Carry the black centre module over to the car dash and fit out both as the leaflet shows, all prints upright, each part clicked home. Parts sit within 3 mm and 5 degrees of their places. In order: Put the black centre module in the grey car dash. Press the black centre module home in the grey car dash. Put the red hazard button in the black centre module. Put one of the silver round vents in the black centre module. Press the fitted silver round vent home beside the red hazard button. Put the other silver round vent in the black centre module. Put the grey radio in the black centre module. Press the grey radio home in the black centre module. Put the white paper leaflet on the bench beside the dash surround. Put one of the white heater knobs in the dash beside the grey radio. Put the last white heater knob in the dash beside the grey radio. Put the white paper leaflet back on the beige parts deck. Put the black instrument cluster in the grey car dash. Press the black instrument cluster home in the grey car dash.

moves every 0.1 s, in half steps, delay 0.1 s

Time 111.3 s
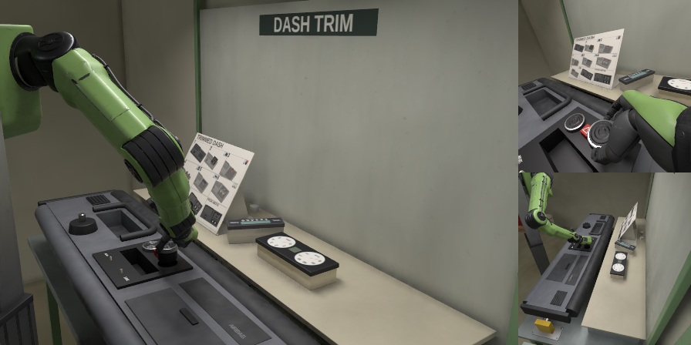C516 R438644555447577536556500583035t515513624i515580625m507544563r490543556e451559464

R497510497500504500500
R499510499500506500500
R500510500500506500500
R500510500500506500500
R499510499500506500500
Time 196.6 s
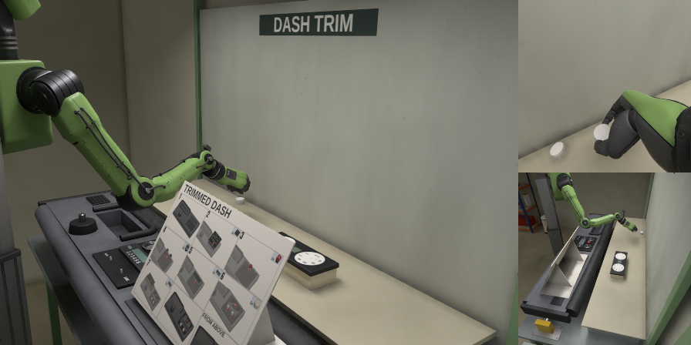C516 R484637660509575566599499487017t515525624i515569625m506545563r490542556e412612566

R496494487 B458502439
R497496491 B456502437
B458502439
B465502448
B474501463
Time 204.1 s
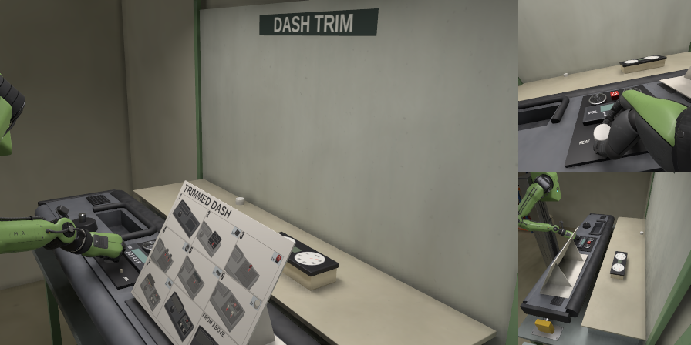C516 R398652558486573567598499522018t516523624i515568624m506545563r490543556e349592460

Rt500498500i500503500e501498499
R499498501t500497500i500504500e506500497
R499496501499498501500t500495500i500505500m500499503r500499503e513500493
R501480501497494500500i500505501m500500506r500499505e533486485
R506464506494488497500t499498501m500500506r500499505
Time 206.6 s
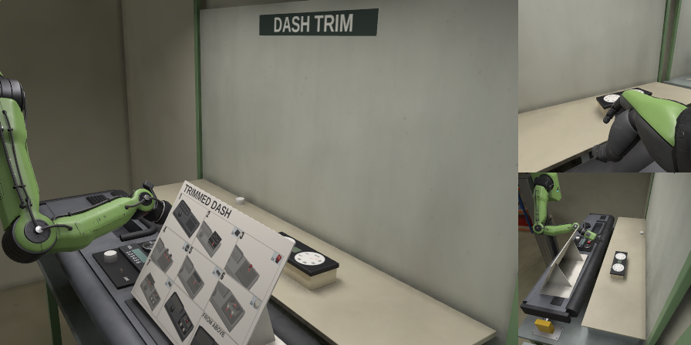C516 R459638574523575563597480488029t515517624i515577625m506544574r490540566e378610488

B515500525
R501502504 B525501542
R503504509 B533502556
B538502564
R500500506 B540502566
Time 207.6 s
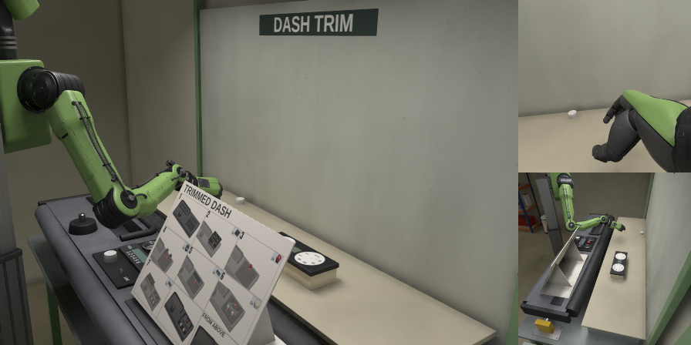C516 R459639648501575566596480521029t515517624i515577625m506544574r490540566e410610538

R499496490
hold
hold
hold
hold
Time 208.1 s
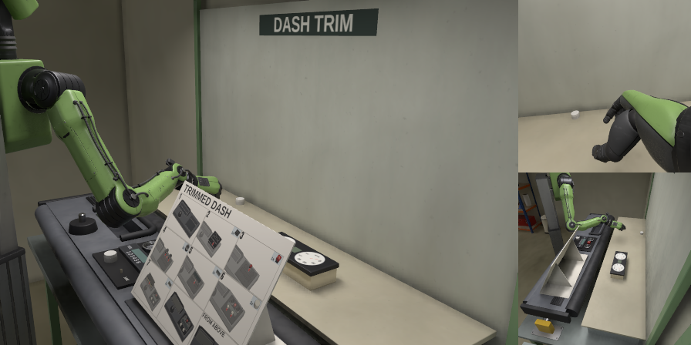C516 R458638648500575567596480522029t515517624i515577625m506544574r490540566e411609540

hold
hold
hold
hold
R511502517501504501500t500497500i500503500
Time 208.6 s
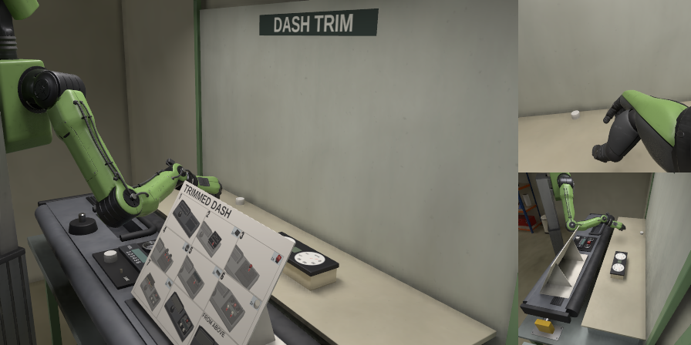C516 R458638648500575567595480522029t515517624i515577625m506544574r490540566e411609540

R523504536506508503500
R536506557507510504500
R544508571506512506500
R553508580504512507500
R555506583503512509500
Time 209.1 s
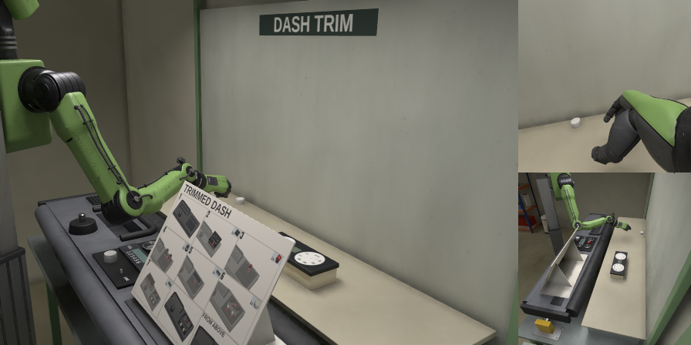C516 R468640664503571570598484512033t515514624i515580625m506544574r490540566e410615560

R555504586501512510500
R554502584498510510500
R551500581494508511500
R547500574491508511500
R537498556493506510500
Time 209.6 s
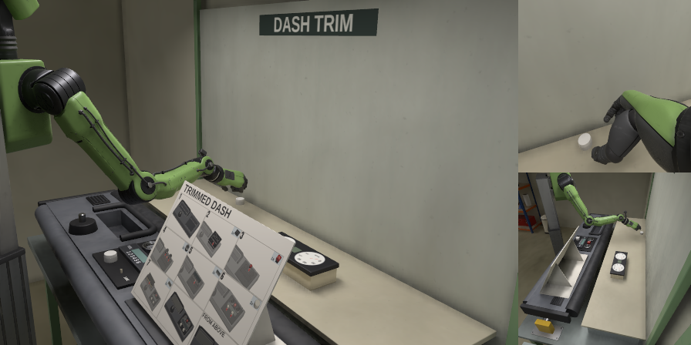C516 R480641685502573569600493505033t515514624i515580625m506544574r490540566e412612586

R526496536496504507500
R515496516
R506498503
hold
hold
hold
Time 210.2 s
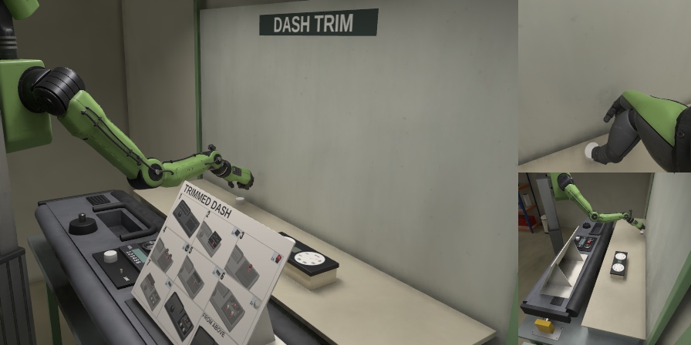C516 R484641692500575567600497503033t515514624i515580625m506544574r490540566e415605599

hold
R501500499
R503500497
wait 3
R500504500
R500514500e501514501
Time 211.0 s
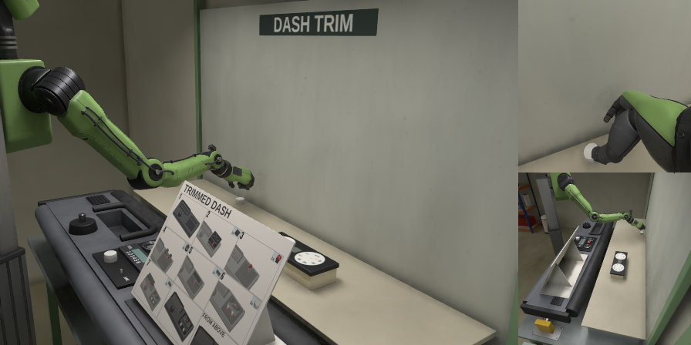C516 R485641691500575566600497503033t515514624i515580625m506544574r490540566e415605599

R499524501e500528500
R499526501e500530500
Re500516500
R500502500
hold
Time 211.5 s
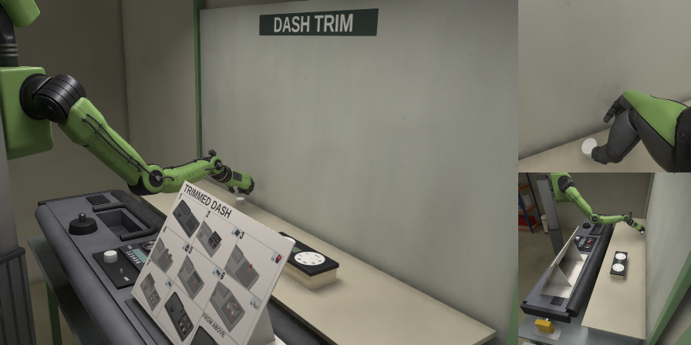C516 R485646691500575567600497503033t515514624i515580625m506544574r490540566e415610599

hold
hold
R497514511
R494526523500496503500
R493532527500496503500
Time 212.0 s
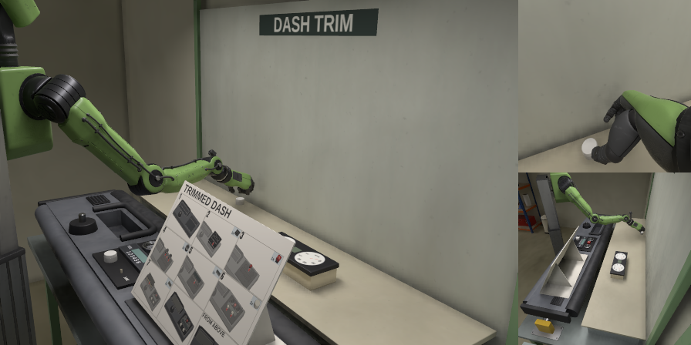C516 R484648693500575567600498503033t515514624i515580625m506544574r490540566e415608601

R494534525501496501500
R498532521
R500526517500498503500
R500522514
R500520511
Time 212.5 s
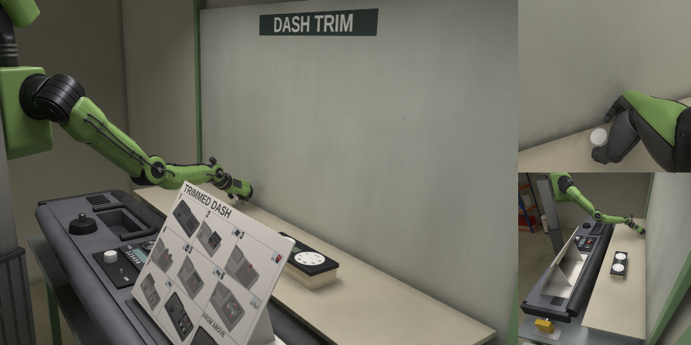C516 R483656699496574567600500506033t515514624i515580625m506544574r490540566e416603610

R501512507500498500500
R500506503
hold
R500502500
hold
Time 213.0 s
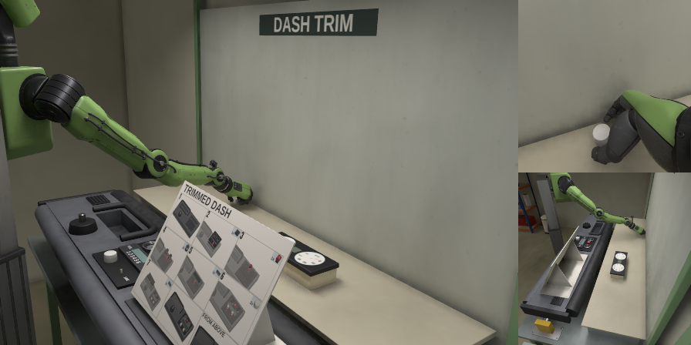C516 R483659700496574567600500507033t515514624i515580625m506544574r490540566e416600612

hold
hold
Rt500505500i500496500
Rt500513500i500488500
Ri500488500
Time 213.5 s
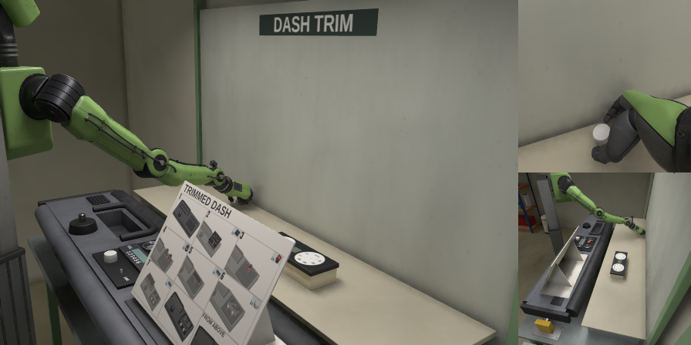C516 R483659700496574567600500507029t515516624i515578625m506544574r490540566e416600613

Rt500511500i500488500
Rt500502499i500496499
Rt501509497i501489497m500500497r500501498
Rt502517495i503483494r500500497
Rt502519495i503483495m500500497r500500497
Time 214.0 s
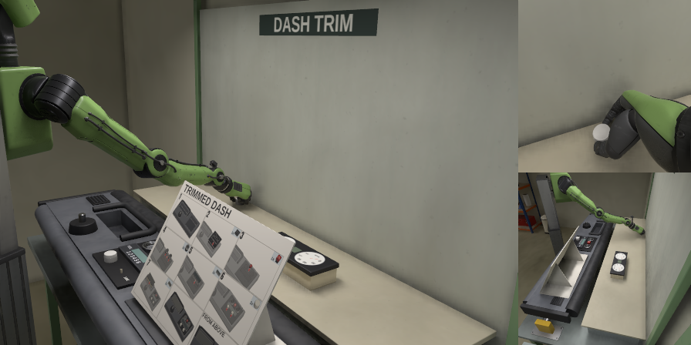C516 R483659700496574567600500507017t515524624i515568625m506544572r490540564e416600612

R500496500t501520495i502482495m500500497r500500497
R500486500m500500497r500500497
R500474500501502499500m500500497r500500497
R497464491t502519495m500500497r500501497
R493460482
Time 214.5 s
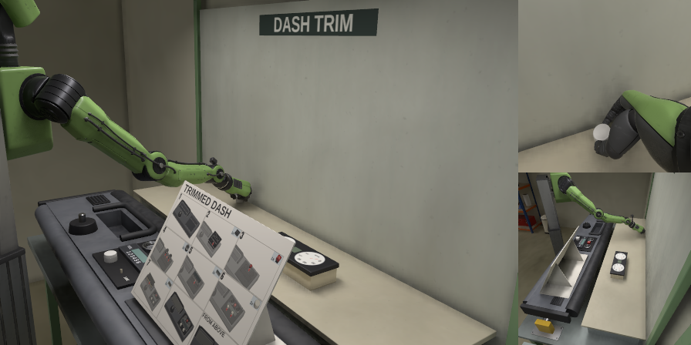C516 R483654700496574567600499506017t515524624i515569625m506544567r490541559e415603609

R489460469500504500500m500500497r500501498
R485462456500506500500
R480464445500506500500m500500497r500501498
R475464437500508500500
R473466435499508501500
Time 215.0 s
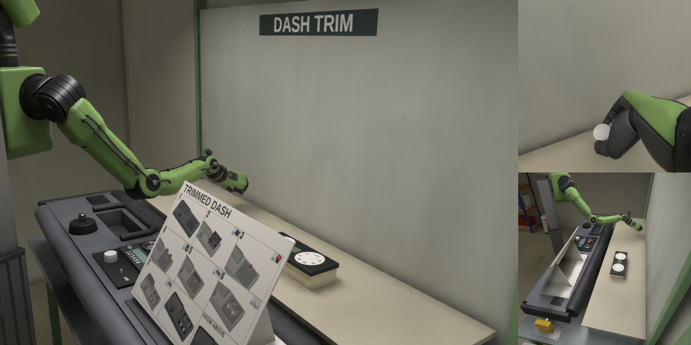C516 R479644687500574567600499501017t515524624i515569625m506544563r490542556e413614592

R473468435500508500500m500501499r500501499
R477474444500506500500
R482482462500504500500
R490492481
hold
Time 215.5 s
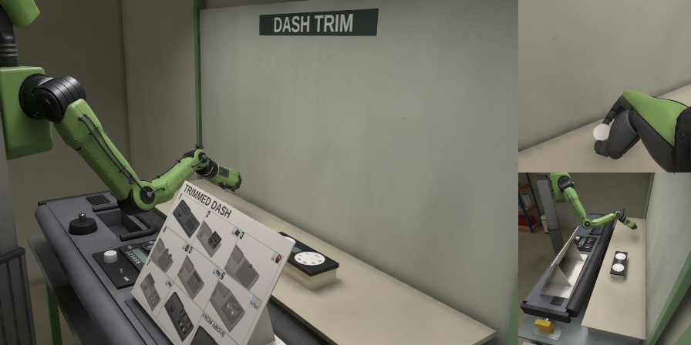C516 R474637674503574567600499496017t515524624i515569625m506545562r490543555e413618578

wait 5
R499500501
hold
hold
hold
B497500501
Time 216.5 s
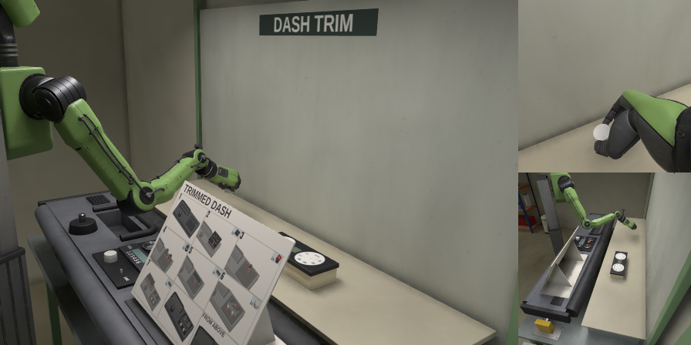C516 R474638674503574567600499496017t515524624i515569625m506545562r490543555e413618578

B489500504
B478500509
B466499518
B455498526
R496496499 B446498529
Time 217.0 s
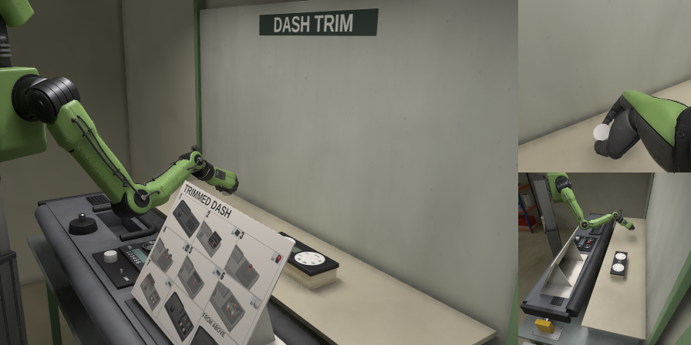C516 R471638667503574567600500496017t515524624i515569625m506545562r490543555e409618571

B440497529
B436496531
B434496529
B434496526
B436496523
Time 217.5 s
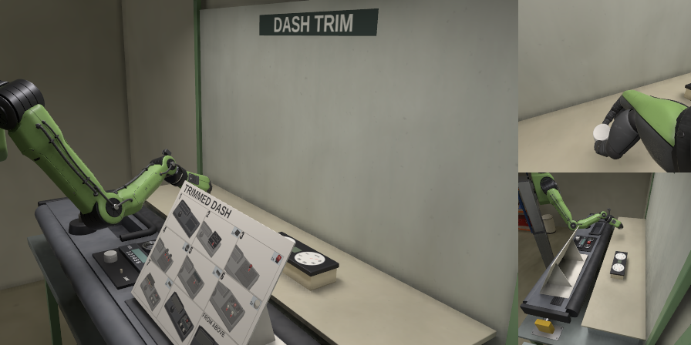C516 R445638649496574567600500506017t515524624i515569625m506545562r490543555e392618545

R500500500 B441497520
B448497515
R503502500 B458497512
B468498508
B480498502
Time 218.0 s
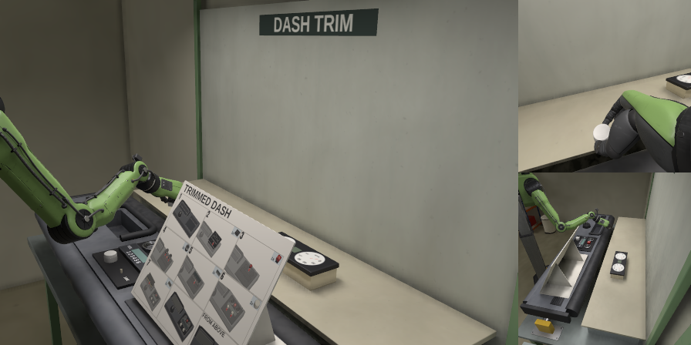C516 R427637632491574567599499514017t515524624i515569625m506545562r490543555e383618526

B490498498
B490498489
B479499473
B465500453
R497492486 B455501438
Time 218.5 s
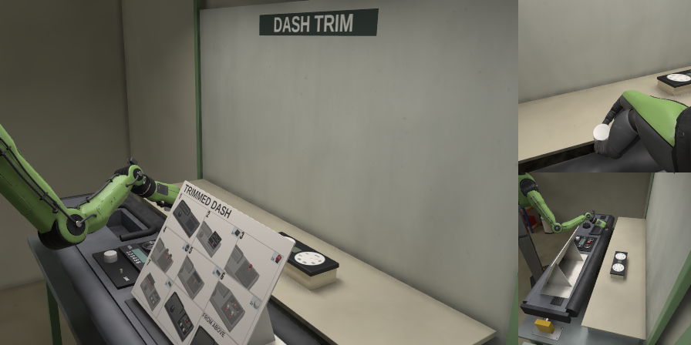C516 R430639619494575566600500509017t515524624i515569625m506545562r490543555e381618511

R499492484 B451502433
B454502435
R500502506 B463501445
B476500463
R501502510
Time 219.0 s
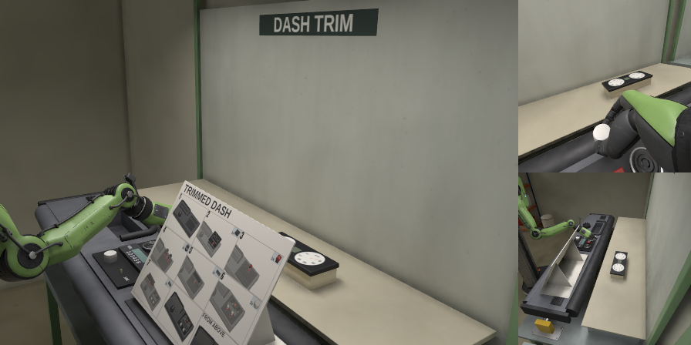C516 R441637567507574567599499490017t515524624i515569625m506545562r490543555e374618474

hold
R503504509
hold
hold
hold
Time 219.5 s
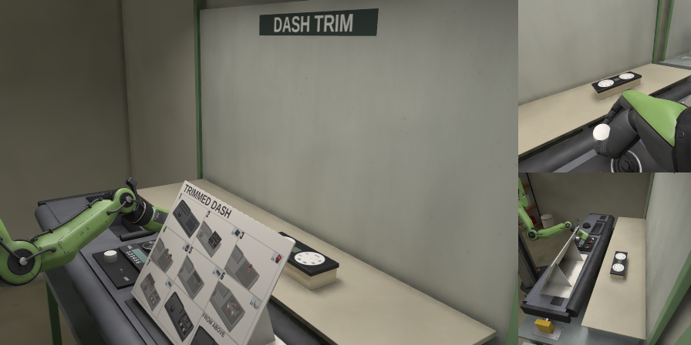C516 R443638564509574566599500488017t515524624i515569625m506545562r490543555e374618474

hold
hold
R483504488
R462504473501498501500t501519495i503481495
R443506458503496500500
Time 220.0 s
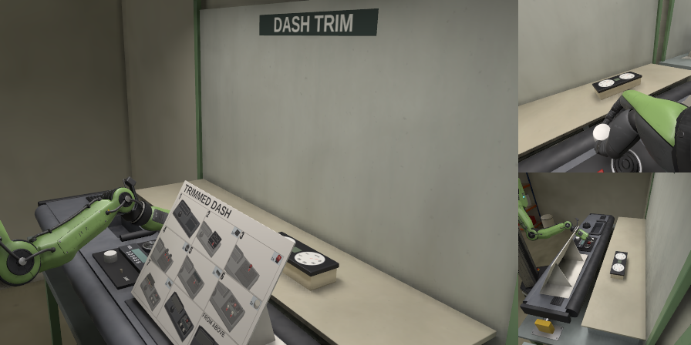C516 R442638564508574566599500488017t515524624i515569625m506545562r490543555e373618473

R431508449503494500500
R423512444501492499500
R422514442501490499500
R424516445500488500500
R430520451500488500500
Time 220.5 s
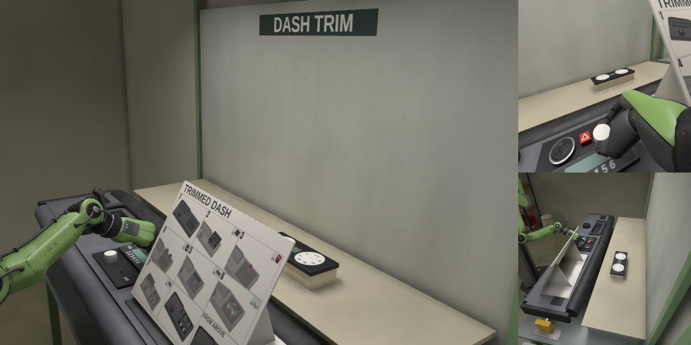C516 R424640550505573568600499494017t514524624i515568625m506545562r490543555e366621452

R444522460499490501500
R458522468499492501500
R472518480
R482514490500498503500
R490508496
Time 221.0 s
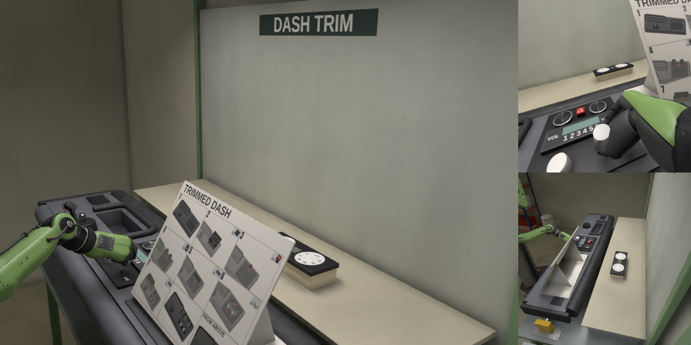C516 R411645539498574568600500502017t514524624i515568625m506545562r490543555e360619437

R496504499500498500500
hold
hold
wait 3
R499502501
R499506499
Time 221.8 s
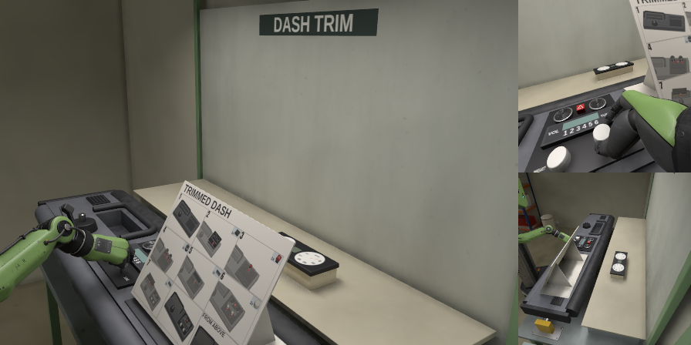C516 R410646539498574568600501503017t514524624i515568625m506545562r490543555e359619436

R499510499
R500510500
R500510500
R500510500499498499500
R500510500
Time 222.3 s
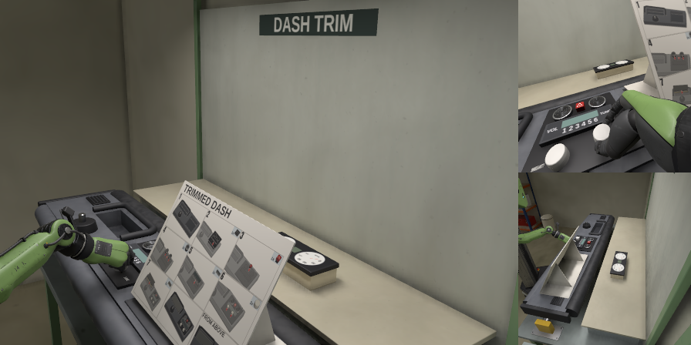C516 R410649539497574568600501503017t514524624i515568625m506545562r490543555e358620436

R500508500
R500510500
R500510500500500500500
R500508500
R500504500500500500500
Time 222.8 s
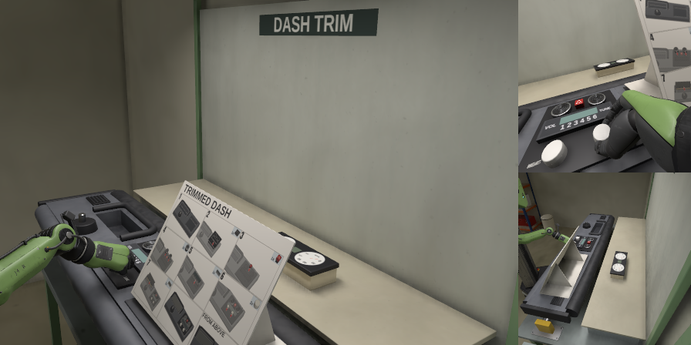C516 R410651539497574567600501504017t514524624i515568625m506545562r490543555e358620436

R499502499
hold
R500502500
R500504500
R500508500
R500512500
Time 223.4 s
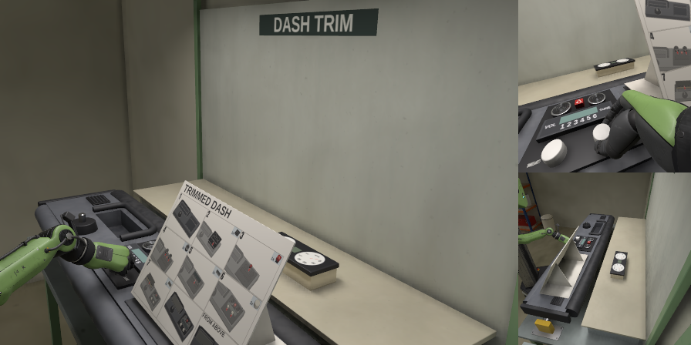C516 R410651539496574567600501505017t515525624i515569625m506545562r490543555e358620436

R500516500499500501500
R500520500
R500522500
R500526500
R501528499497500503500
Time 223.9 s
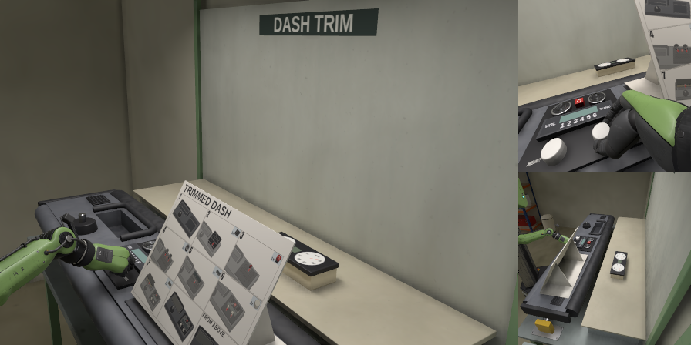C516 R410653539496573568600500505017t517525624i516569625m506545562r490543555e357620437

R500528500
R501532501
R503502503500500500500
R501502501496500501500
hold
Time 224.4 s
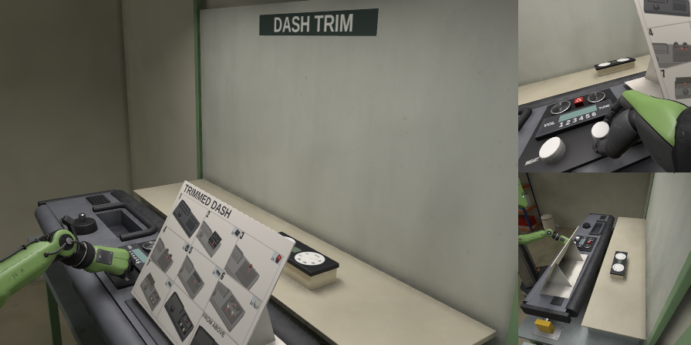C516 R410653539496573568600500505017t517524624i515568625m506545562r490543555e357620436

R499504501499500501500t500519495
R499506501
hold
Rt500518495i502483495
Rt500508498i501492498
R500504500t500499500i500501500
Rt500498500i500502500
R500502500t500497500i500502500
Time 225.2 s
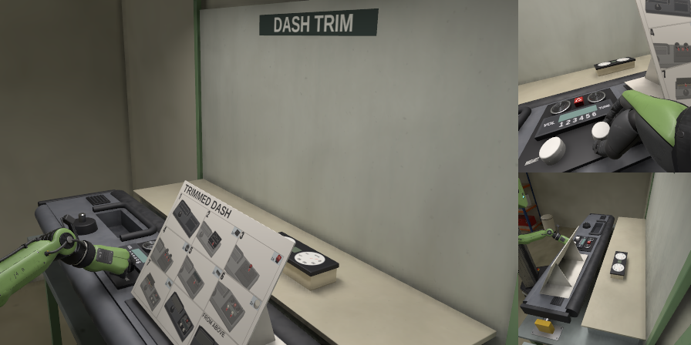C516 R410653539496574567600501505020t518522624i515571625m506545562r490543555e357620436

R499500501t499496500i500503500
Rt499494500i500507500m500499504r500499503
Rt498496500i500508500m500498507r500497506
Rm500498507r500497507
Ri500501500m500500506r500499506
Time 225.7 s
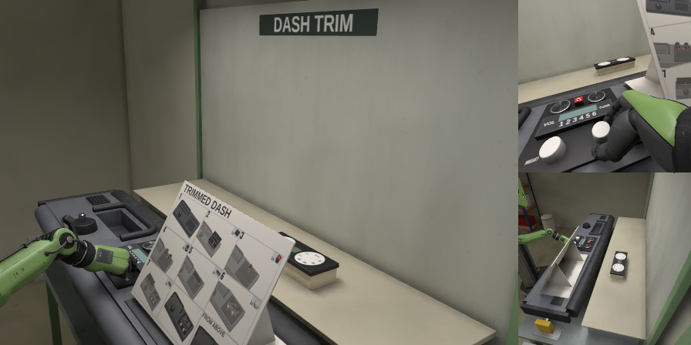C516 R410653539496574567600501505029t516517624i515579625m506543569r490540561e357620436

R500492500m500501505r500500505e500494503
R500478500e500478503
R500464500i500499500e500464503
R500460500m500500501e500458503
R500466500e500464503
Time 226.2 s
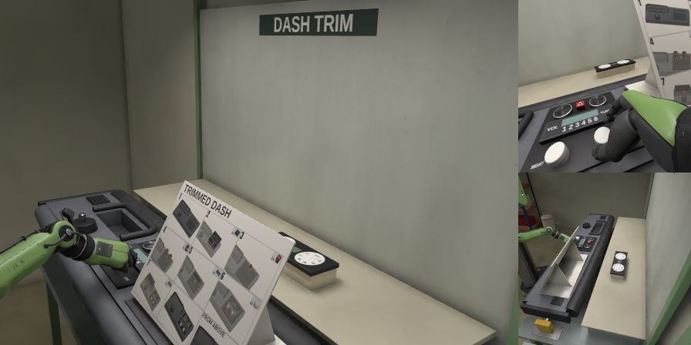C516 R410648539496574567600501505029t515517624i515578625m506544574r490540566e357616436

R500480500e501480501
hold
hold
R500498500
Rt500496501i500505501m500500505r500499502
